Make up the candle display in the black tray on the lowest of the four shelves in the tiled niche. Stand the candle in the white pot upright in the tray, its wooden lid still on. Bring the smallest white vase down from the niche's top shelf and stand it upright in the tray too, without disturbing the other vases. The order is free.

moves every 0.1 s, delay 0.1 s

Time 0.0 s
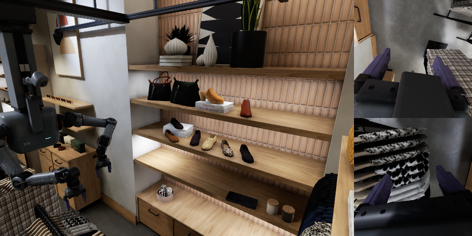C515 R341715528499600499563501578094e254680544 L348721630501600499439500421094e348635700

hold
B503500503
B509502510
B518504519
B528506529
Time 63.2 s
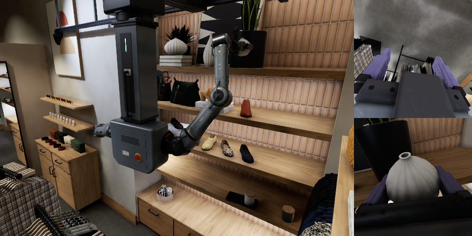C515 R604479591570502571571501430091e556541508 L416718648500600501585500447094e347632640

B494475500
B496483500
B498491500
hold
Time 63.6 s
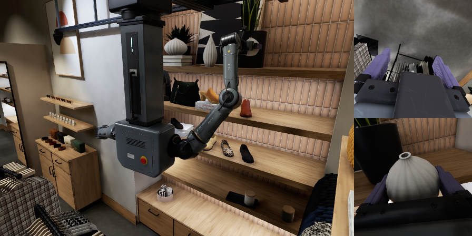C515 R611479583570502571571501430091e562541502 L423718641500600501585500447094e353632634

hold
R499510502
R498521504499499501500
R499533505
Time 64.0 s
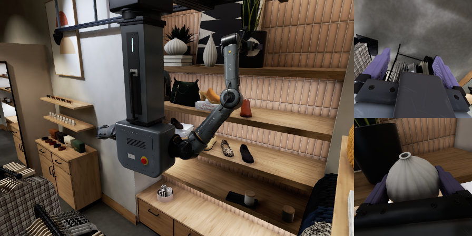C515 R611482584570502571571501430091e565544500 L423718641500600501585500447094e353632634

R498541507498499502500
R498545508498498502500
R498545509498498502500
R498545509498498502500
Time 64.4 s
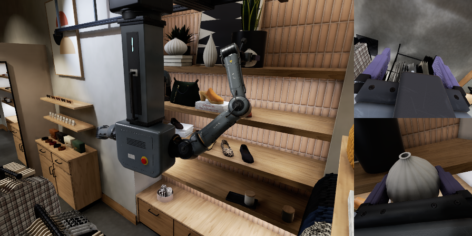C515 R610500587569505572572501431091e575554496 L423718641500600501585500447094e353632634

R498545508498498502500
R498546508498498502500e513521489
R497546508498499502500
R497544508498499502500
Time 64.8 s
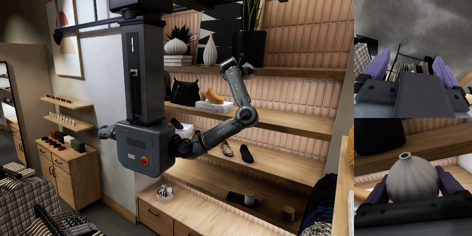C515 R609520591567509574574502433091e581564491 L423718641500600501585500447094e353632634

R498544509498498502500
R499544509498498502500
R499545509497498502500
R498546508e507518492
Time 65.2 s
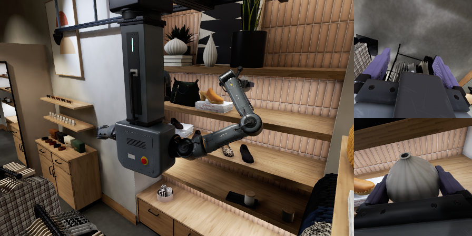C515 R608540594565513575575502434091e586573489 L423718641500600501585500447094e353632634

R497545508498499502500e506517491
R497545509498498502500e505517493
R497544509498498502500
R498545509498498502500
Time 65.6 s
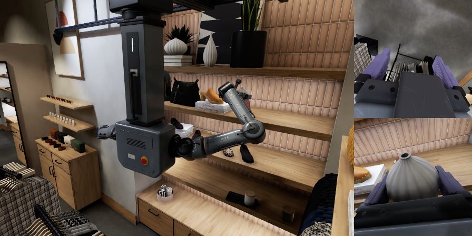C515 R607560598563517576577502436091e588581486 L423718641500600501585500447094e353632634

R499545510498499502500
R499545509499499502500
R499544507499498501500
R498545504
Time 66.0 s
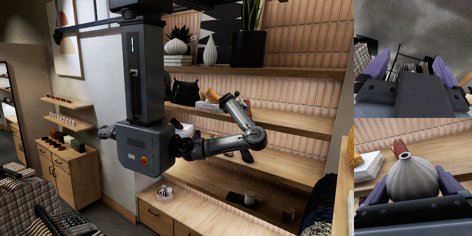C515 R606580602561521577578503437091e590589484 L423718641500600501585500447094e353632634

R497545503499499501500
R497545501e500515490
R499545500
R498545500500499500500
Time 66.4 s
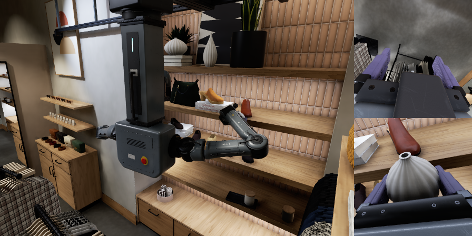C515 R605600603560522577579502438091e591597480 L423718641500600501585500447094e353632634

R497546501499499500500
R497545501499499500500
R497546501
R497546502500499501500
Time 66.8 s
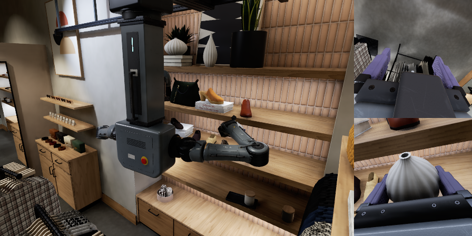C515 R604621604559523577579502439091e590605475 L423718641500600501585500447094e353632634

R498546502500499501500
R498545502
R499544501500499500500
R499543500
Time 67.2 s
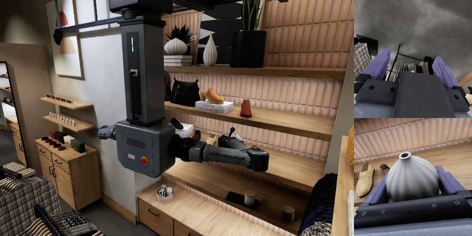C515 R603642605558524578580502440091e590610475 L423718641500600501585500447094e353632634

R498542500500499500500
R498543501
R498544501500499500500
R498545501
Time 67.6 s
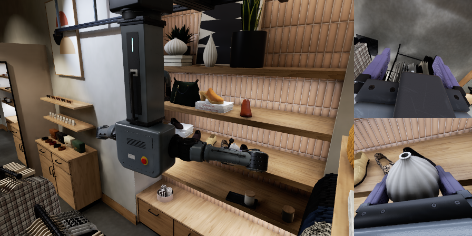C515 R602661605557525578581502441091e593615483 L423718641500600501585500447094e353632634

R498544502500500501500e504520524
R498544503499500501500e502522522
R498543502
R498535501500499500500
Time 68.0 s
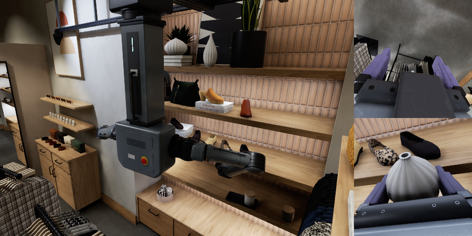C515 R601681605556526578581502441091e594624493 L423718641500600501585500447094e353632634

R498525500
R499512499
R500503500
hold
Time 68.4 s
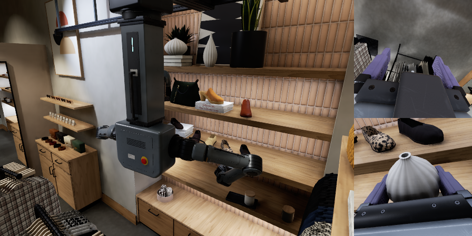C515 R600690605555526579581502442091e594627497 L423718641500600501585500447094e353632634

hold
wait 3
R501499500
hold
hold
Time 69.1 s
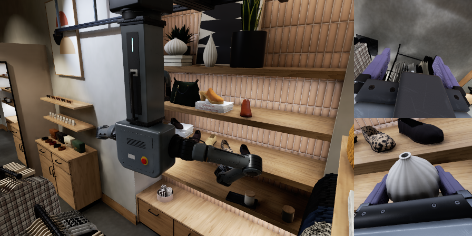C515 R601690606555526579581502442091e594627497 L423718641500600501585500447094e353632634

hold
R500500500 L500501500
R500504500e500503500 L500504500e500504500
R500509500e500508499 L500509500e500509500
R500513500e500513499 L500513500e500514500
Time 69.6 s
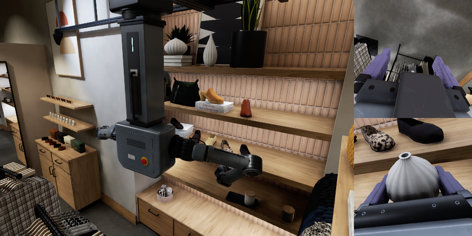C515 R601692606555526579582502442091e594629497 L423720641500600501585500447094e353634634

R500516500e500517499 L500517500e500517500
R500520500e500520500 L500521500e500520500
R500524500e500522501 L500524500e501522500
R500526500e500523502 L501526500e501523500
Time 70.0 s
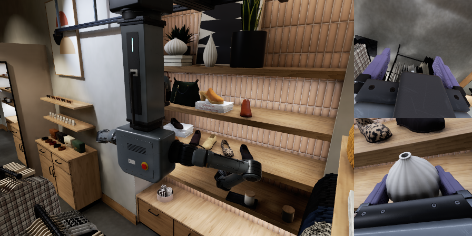C515 R601702606555526579582502442091e593638497 L423729641500600501585500447094e353643634

R500523500e500522501 L501523500e500522500
R500521500e500521500 L500522500e500522500
R500521500e500521499 L499521500e500521500
R500521500e500521499 L500521500e500521500
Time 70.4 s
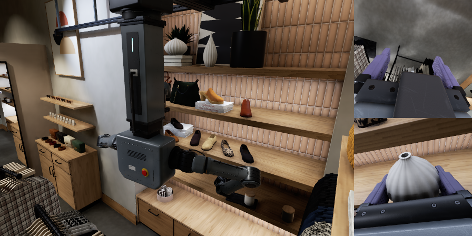C515 R600712606555526579582502442091e593648498 L423740641500600501585500447094e353653634

R501521500e500520499 L500521500e500521500
R501519499e500520498 L500520500e500521500
R500520500e500520499 L500521500e500521500
R500519500e500520499 L500520500e500520500
